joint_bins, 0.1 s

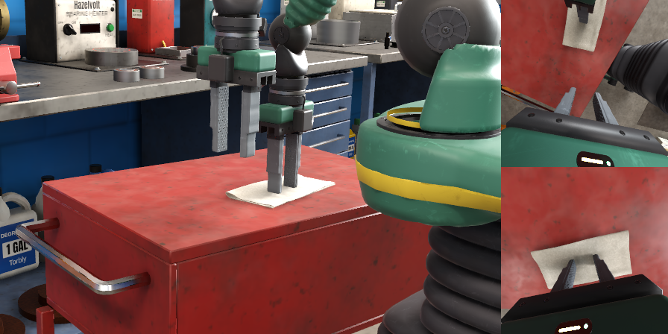R joints -21 45 -4 101 5 34 7, 488 -57 834, 0 0 -100, 12 -99 0, 41. L joints 26 25 41 121 -25 42 -53, 422 142 941, 0 0 -100, -99 -11 0, 41. Torso joints 641. Base. Camera -322 922 1181, 65 -72 -24, -73 -68 3

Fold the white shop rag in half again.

128 128 128 128 128 128 128 90 128 128 128 128 128 128 128 95 128 128 128 128
